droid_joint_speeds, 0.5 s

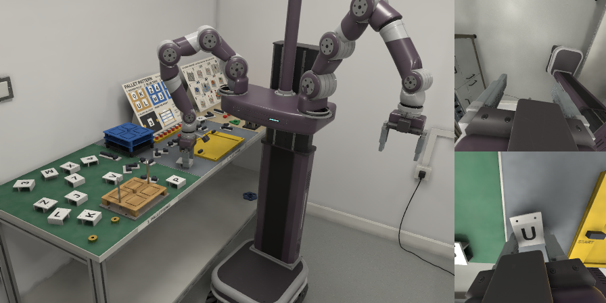R joints 41 45 52 106 0 -24 27, 205 -313 21, 0 0 -100, -93 -38 0, 52. L joints 72 21 3 114 0 41 -72, 174 528 323, 0 0 -100, 0 -100 0, 94. Torso joints 845. Base. Camera 1376 717 817, -74 -52 -43, -59 81 4

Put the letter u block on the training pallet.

[0.00, -0.13, -0.02, 0.12, 0.00, 0.03, 0.00, 0.55, 0.00, 0.00, 0.00, 0.00, 0.00, 0.00, 0.00, 0.00, 0.000, 0.000, 0.000, 0.000]
